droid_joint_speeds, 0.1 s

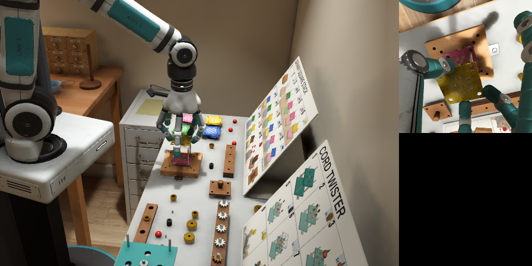R joints -32 0 126 0 54 0, 388 211 101, 0 1 -100, 85 53 1, 52, tips 0 -34 146, 89 -29 145, 19 27 147, -22 29 146, -89 -29 145. Torso joints 539. Base. Camera 748 -686 658, -28 82 -49, 94 34 3

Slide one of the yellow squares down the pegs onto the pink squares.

[0.01, 0.01, 0.01, 0.00, -0.02, -0.01, 0.76, 0.000, 0.000, 0.000, 0.000, 0.000, 0.000, 0.000, 0.000, 0.000, 0.000, 0.000, 0.000, 0.000, 0.000, 0.000, 0.000, 0.000, 0.000, 0.00]
